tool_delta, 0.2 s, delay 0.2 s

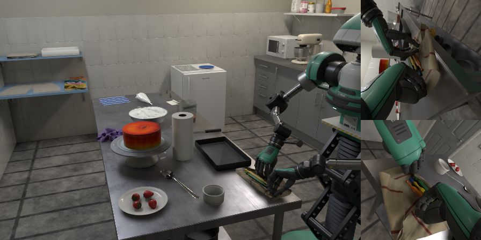R 387 738 1269, -4 100 -3, -75 -6 -66, 3, tips 15 38 124, 21 55 125, 4 56 125, -13 56 122, -27 58 109. L 384 736 1132, -56 81 -19, 33 0 -94, 3, tips 15 -38 125, 21 -55 125, 4 -56 125, -12 -56 121, -28 -58 109. Base. Camera 1594, 0 34 94, 100 1 0

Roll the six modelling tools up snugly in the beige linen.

R488485501500500500503t500497501i500500500m500500500r500501500l500500500 L503500502500501500504t500500500i500492502m500500500r500500500l500499500 B500500500
